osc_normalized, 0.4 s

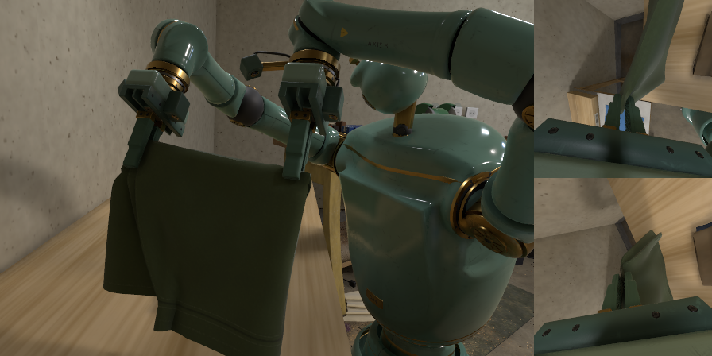R 686 53 1098, 38 46 -80, -54 -59 -60, 8. L 511 206 1115, 33 38 -86, -58 -64 -50, 10. Base. Camera 728 613 1231, -39 -88 -27, -92 39 6

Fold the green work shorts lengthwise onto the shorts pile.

[0.171, -0.074, -0.026, 0.036, -0.049, 0.153, 0.88, 0.088, -0.183, -0.030, 0.020, -0.024, 0.146, 0.88, 0.000, 0.000, 0.000]
